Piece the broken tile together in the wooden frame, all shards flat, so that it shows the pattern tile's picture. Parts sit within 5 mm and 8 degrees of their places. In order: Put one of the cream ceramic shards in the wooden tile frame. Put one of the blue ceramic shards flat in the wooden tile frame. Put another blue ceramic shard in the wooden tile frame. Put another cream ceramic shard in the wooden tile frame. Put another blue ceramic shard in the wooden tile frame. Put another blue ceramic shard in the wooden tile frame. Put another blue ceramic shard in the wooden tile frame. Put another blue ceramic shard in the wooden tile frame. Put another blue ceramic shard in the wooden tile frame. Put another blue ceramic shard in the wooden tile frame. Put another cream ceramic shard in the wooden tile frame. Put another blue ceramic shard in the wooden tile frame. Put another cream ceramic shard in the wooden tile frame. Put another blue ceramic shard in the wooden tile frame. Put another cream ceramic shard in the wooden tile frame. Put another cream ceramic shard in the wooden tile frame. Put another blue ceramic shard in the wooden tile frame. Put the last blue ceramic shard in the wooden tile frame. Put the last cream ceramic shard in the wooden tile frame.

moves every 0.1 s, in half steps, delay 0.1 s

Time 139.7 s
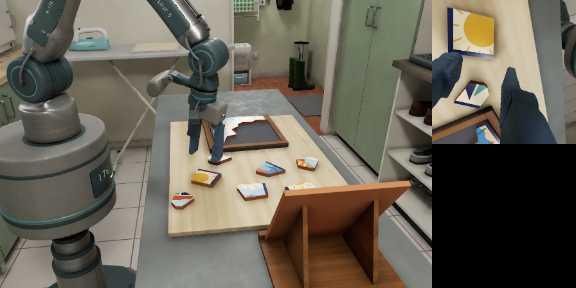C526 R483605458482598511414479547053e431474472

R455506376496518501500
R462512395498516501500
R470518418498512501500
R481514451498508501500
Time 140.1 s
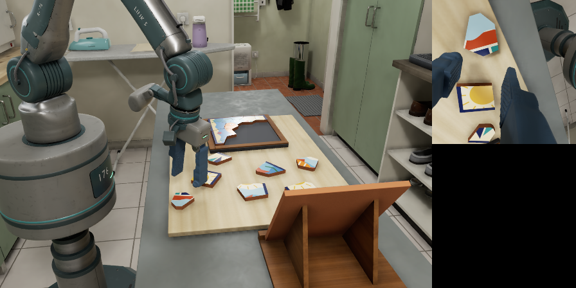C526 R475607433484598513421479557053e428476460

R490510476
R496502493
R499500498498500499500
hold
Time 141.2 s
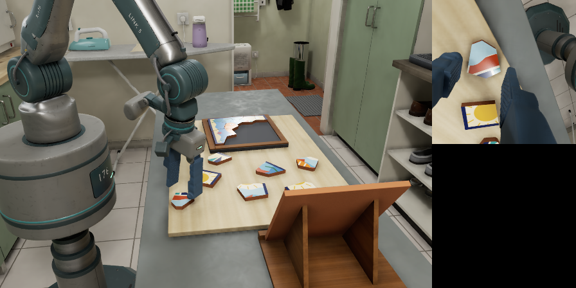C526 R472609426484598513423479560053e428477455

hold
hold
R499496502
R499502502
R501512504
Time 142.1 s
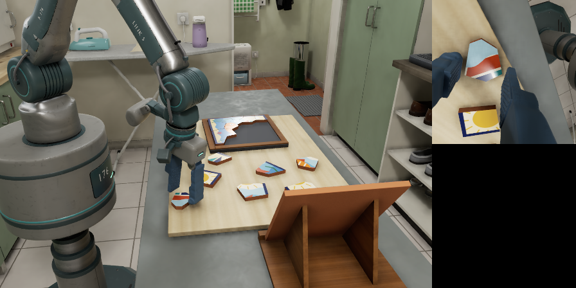C526 R473614427484598513423479560053e431479454

R499506504
R499502502
R500500500
R500498500498500499489
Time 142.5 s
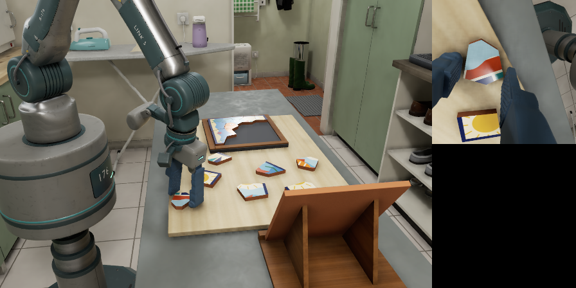C526 R473616427484598513423479560052e432480454

hold
hold
hold
hold
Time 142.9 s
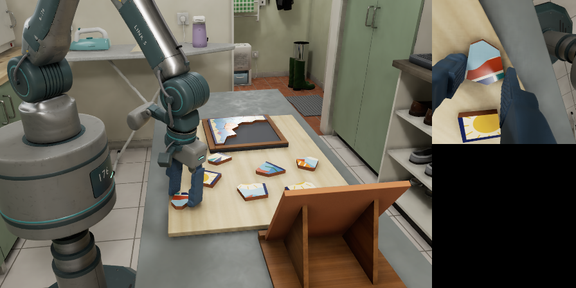C526 R473616427484598512423480560047e432480454

hold
R498498501500500500494
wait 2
R498486501
R497474503
R499458504
R502450509500502500500
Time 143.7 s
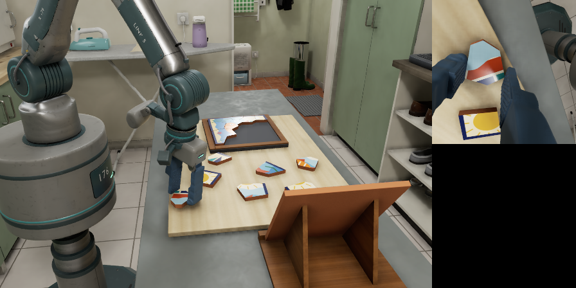C526 R473614427484598513423480560047e431479454

R513454527500510500500
R527466552500520500500
R547482582500532500500
R558490607502540499500
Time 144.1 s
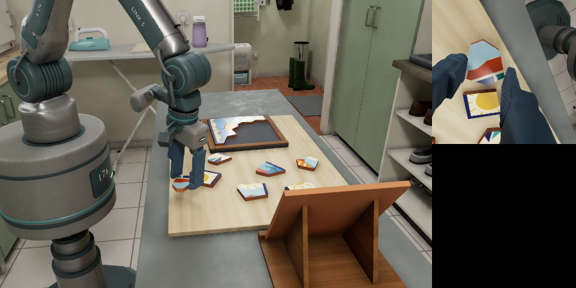C526 R476606432485598513427480566047e428476459

R565496619502544499500
R566496622502546499500
R568498622503548497500
R569498620503548497500
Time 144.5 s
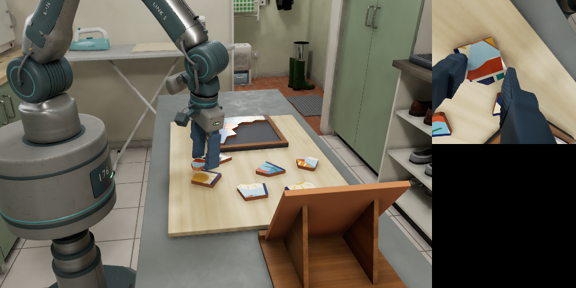C526 R488605454489598516450480584047e432475469

R569496620503546497500
R569496620503546497500
R566498622503548497500
R566498622502548499500
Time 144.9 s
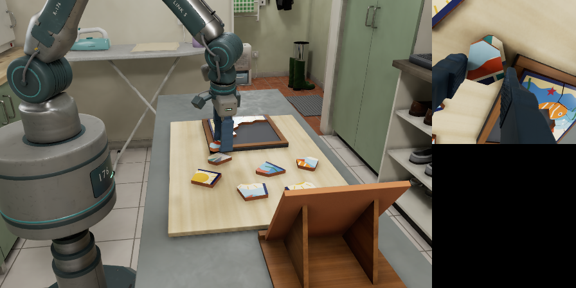C526 R502605478495598519480480596047e437476479

R569496620502546499500
R570496618501546496500
R568500618501546496500
R563500612503544497500
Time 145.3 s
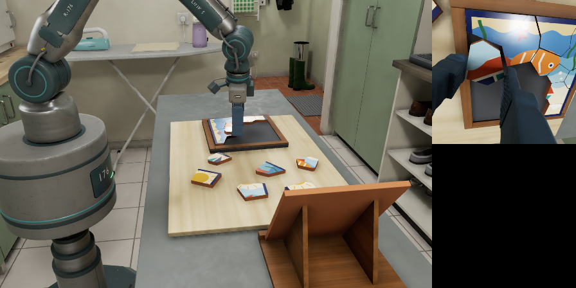C526 R515605502501598519512481597047e442480490

R555504595503538497500
R543508573503530497500
R526508545501518496500
R512504522501510498500
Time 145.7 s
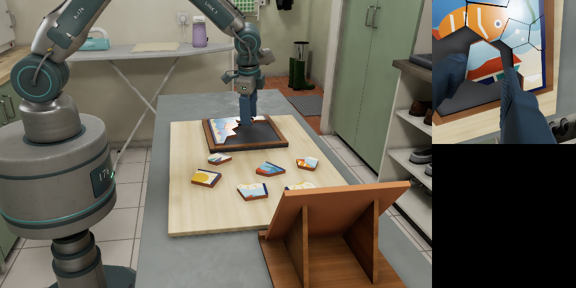C526 R526606522507598518538480591047e447484499

R505498506
hold
hold
hold
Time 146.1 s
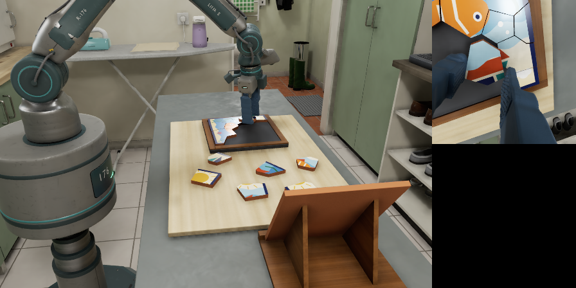C526 R528607525509598518541480589047e448486501

hold
hold
R497498495
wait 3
R496504499
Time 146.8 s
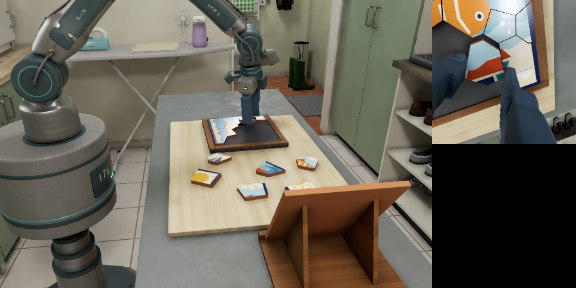C526 R528607525509598518541480589047e448486501

R498514499500498500500
R498520499
R498520499
R494512500
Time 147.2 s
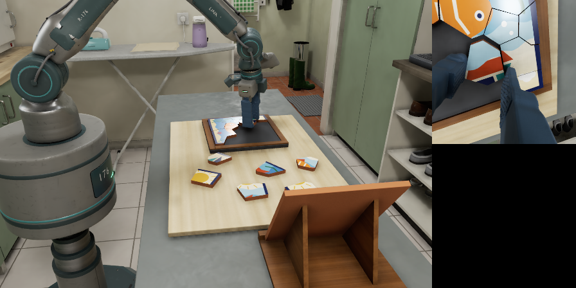C526 R528611525508598518541480589047e449487501

R493506502
hold
R496498501
R496498499
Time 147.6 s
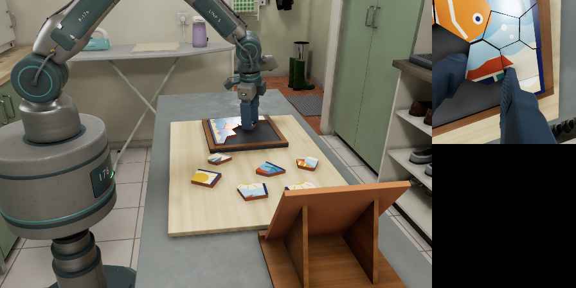C526 R528612525508598518541480589047e450488501

R496498499500500500515
R499498498500500500503
hold
hold
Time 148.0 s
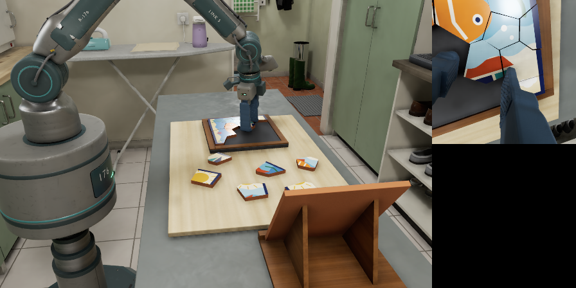C526 R528612525508598518541480589061e450488502

hold
R496496499
hold
hold
hold
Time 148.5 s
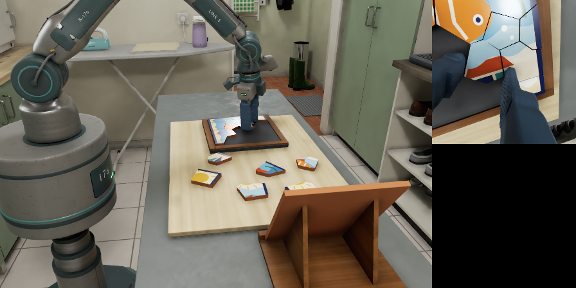C526 R527612525508598518541480589050e450488501

hold
R499490498
R499482498
R499470498
R500466494502496501510
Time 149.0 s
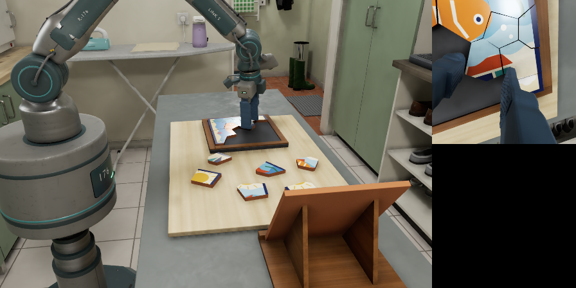C526 R528610525508598518541480589050e449487501

R505468474500482500500
R517476449500464500500
R528486419500442500500
R537494396500426500500
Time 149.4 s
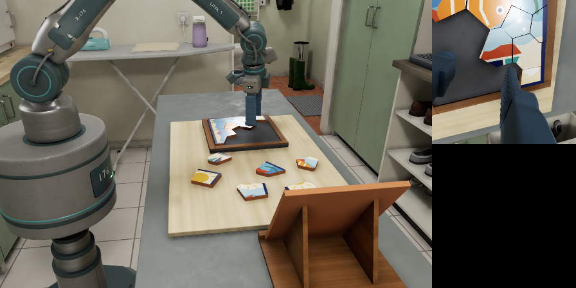C526 R530605519505598519525480595060e449486498

R538498384498416499500
R539498380498414501500
R539498380498414501500
R541500381498414499500
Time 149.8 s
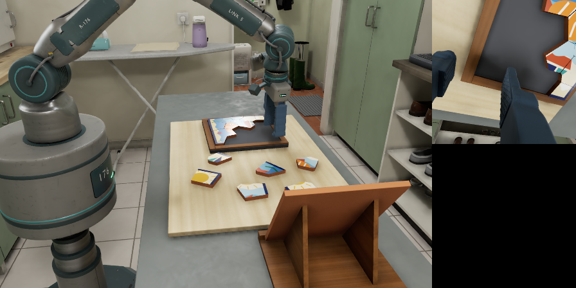C526 R539605496494598519468480593060e457495488

R541502383498416499500
R539506388496420499500
R533512403496430499500
R524516426498444499500
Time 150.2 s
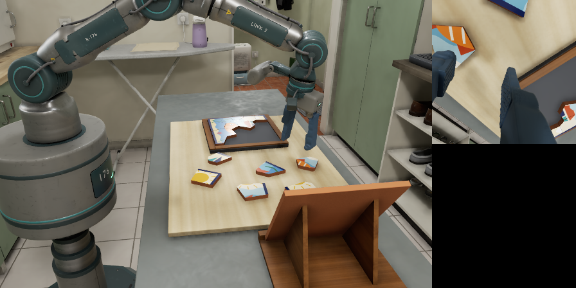C526 R548606473485598513422480560060e467510478

R513516454498466499500
R509510478496484499500
R502502494496494499500
hold
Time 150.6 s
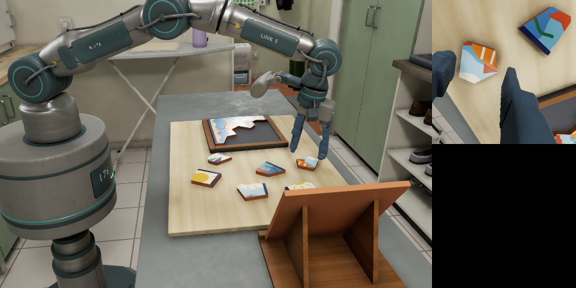C526 R551609464483598509411480542060e471520474

hold
hold
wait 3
R497498503
hold
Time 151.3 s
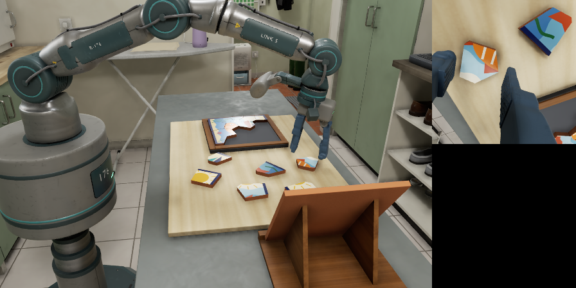C526 R551609464483598508411481542060e471520474

hold
hold
R498510501
R498522501
R498530501
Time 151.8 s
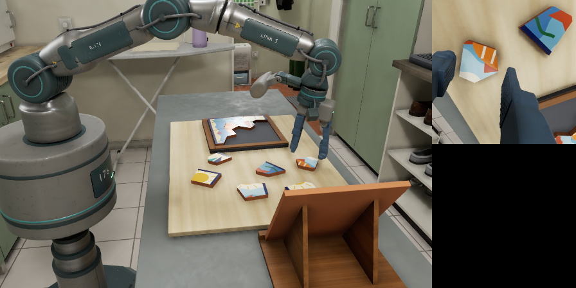C526 R551609464483598508411481542060e471520474

R499528502
R498520501
R498510501
R498502499
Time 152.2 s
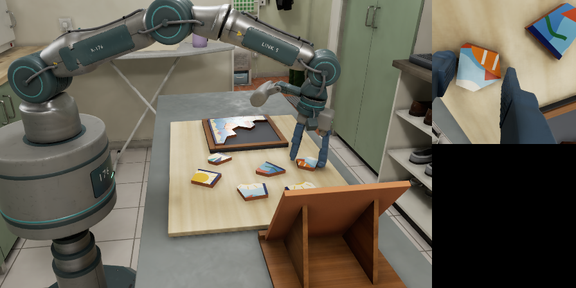C526 R551616465483598508411481542060e472523474

hold
hold
hold
R498496499500500500489
hold
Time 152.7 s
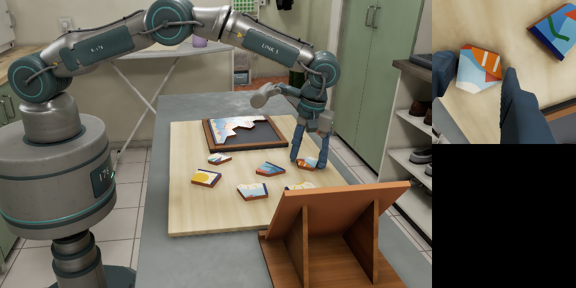C526 R551616464483598508411481542060e473523474

hold
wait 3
R498498501500500500494
hold
hold
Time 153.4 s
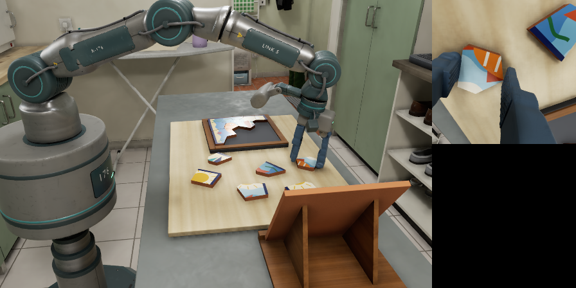C526 R551616464483598508411481542054e473524474

R498488501
R496474501
R495458503
R492450506500502500500
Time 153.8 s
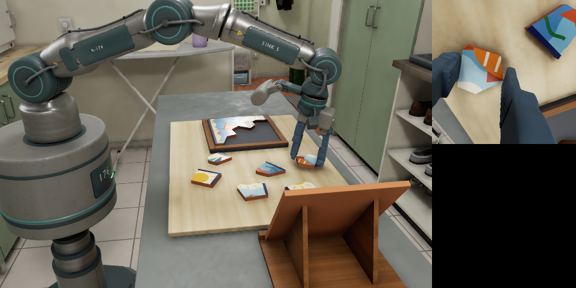C526 R551613464482598508411481542054e472523474

R479452527500510500500
R462464551500520500500
R441478587500532500500
R424488609502542501500
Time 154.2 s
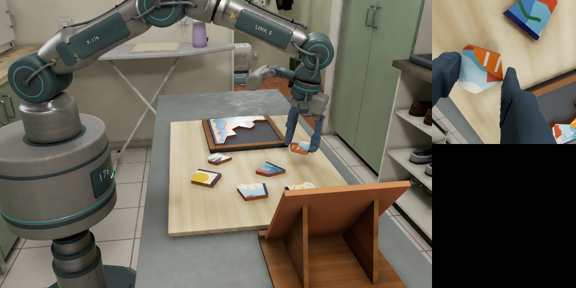C526 R546605471484598509415481550054e468513477

R416494621502546501500
R414496623502546501500
R414498623502546501500
R418502618502544501500
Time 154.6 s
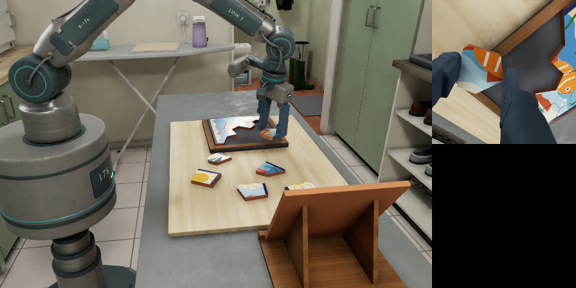C526 R530605495488598514435482574054e457494487

R431504601504538501500
R446508578504530501500
R466506546502520501500
R483504524502510501500
